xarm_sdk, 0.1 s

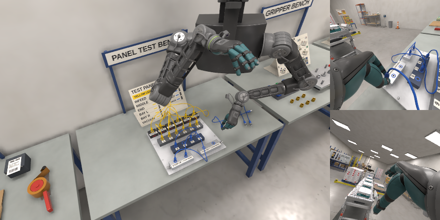R 439 58 738, 47 60 -65, 63 28 72, 96, tips 15 -12 123, 21 106 124, 4 106 125, -13 107 122. L 177 38 150, 5 -46 -89, -99 -11 0, 3, tips 16 -34 124, 16 -58 125, 7 -45 63, -10 -44 55. Base. Camera 1067 -33 1109, -70 -24 -68, -25 97 -9
right.set_servo_cartesian([439.2, 58.4, 737.7, 131.8, -14.0, 129.4])
right.set_gripper_position(850)
right.move_thumb(15.0, -12.0, 123.1)
right.move_index(21.1, 105.7, 124.2)
right.move_middle(4.0, 106.2, 125.3)
right.move_ring(-12.5, 106.7, 121.6)
left.set_servo_cartesian([177.3, 37.5, 149.6, 179.8, -27.6, -83.8])
left.set_gripper_position(22)
left.move_thumb(16.1, -34.2, 124.1)
left.move_index(15.8, -58.3, 125.2)
left.move_middle(6.8, -45.1, 62.7)
left.move_ring(-9.9, -43.7, 55.2)
base.move(0.0, 0.0, 0.0)

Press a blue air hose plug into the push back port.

right.set_servo_cartesian([439.0, 58.6, 737.7, 131.8, -14.0, 129.4])
left.set_servo_cartesian([213.5, 11.9, 131.9, 179.9, -35.4, -81.2])
left.set_gripper_position(0)
left.move_thumb(18.6, -55.7, 115.6)
left.move_index(19.3, -37.3, 116.2)
left.move_middle(6.7, -45.2, 63.5)
left.move_ring(-9.9, -43.3, 55.6)
base.move(0.1, 0.0, 0.0)
